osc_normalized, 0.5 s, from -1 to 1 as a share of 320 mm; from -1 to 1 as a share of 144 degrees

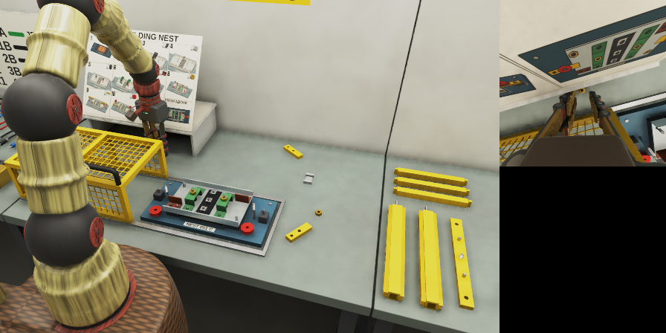R 599 115 875, 0 -1 -100, -30 -95 1, 28. Camera -364 -461 1603, 77 22 -60, 25 -97 -2

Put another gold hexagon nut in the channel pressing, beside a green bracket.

[-0.001, 0.000, -0.005, 0.001, 0.000, 0.001, 0.57]
